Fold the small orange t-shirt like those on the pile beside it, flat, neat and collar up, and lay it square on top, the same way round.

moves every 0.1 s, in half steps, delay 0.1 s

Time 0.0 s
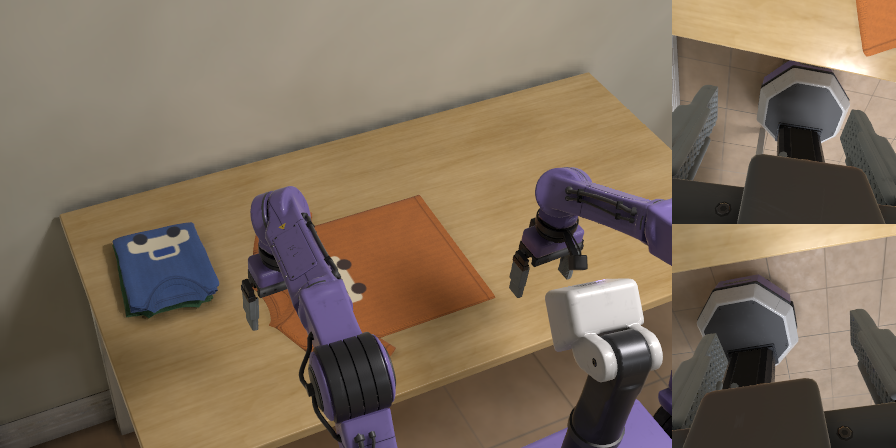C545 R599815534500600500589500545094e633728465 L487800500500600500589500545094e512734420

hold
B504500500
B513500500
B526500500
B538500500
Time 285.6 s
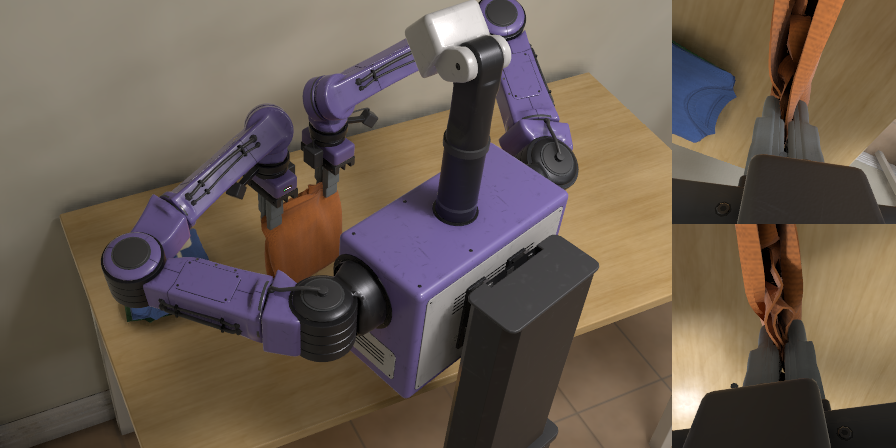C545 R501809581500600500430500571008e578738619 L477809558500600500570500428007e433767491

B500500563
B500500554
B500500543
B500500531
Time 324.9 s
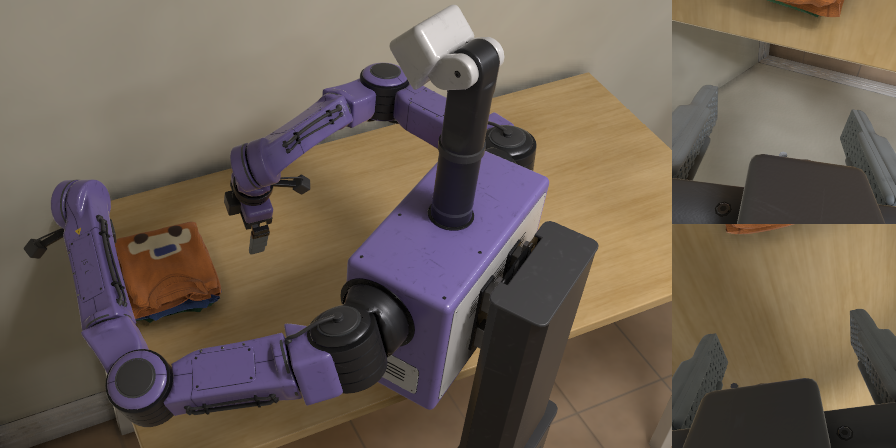C545 R467817566488595529464469588094e529772613 L400817539488595528536531412094e441782449

hold
hold
hold
hold
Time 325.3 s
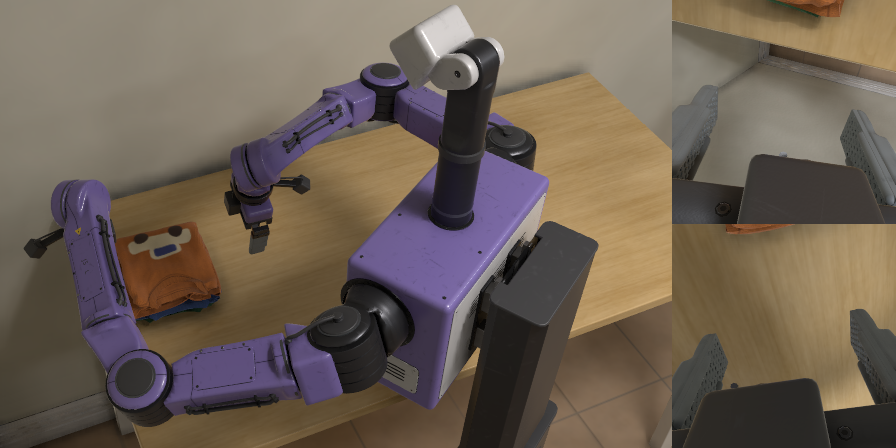C545 R467817566488595529464469588094e529772613 L400817539488595528536531412094e441782449

done
